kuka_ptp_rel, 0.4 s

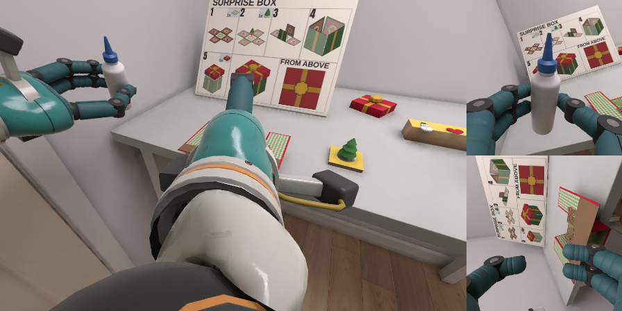R joints 25 9 -63 120 -52 -94 -118, 406 -12 121, 95 -11 -28, -28 3 -96, 37, tips 0 -27 129, 12 27 130, -12 27 130. L joints 6 28 -9 121 31 -26 68, 508 185 150, 90 -42 -9, -42 -84 -34, 25, tips 0 22 145, 12 -20 147, -12 -21 146. Torso joints 484. Base. Head 0 38. Camera 195 0 252, 79 0 -62, 0 -100 0

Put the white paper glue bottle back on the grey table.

R: PTP_REL {A1 -1.18, A2 5.59, A3 0.31, A4 2.39, A5 -3.47, A6 1.38, A7 3.29}
R: GRIP(42.0)
R: SET_thumb({thumb_x 0.0, thumb_y -2.3, thumb_z 0.7})
R: SET_index({index_x 0.0, index_y 2.4, index_z 1.1})
R: SET_middle({middle_x 0.0, middle_y 1.9, middle_z 0.7})
L: GRIP(10.1)
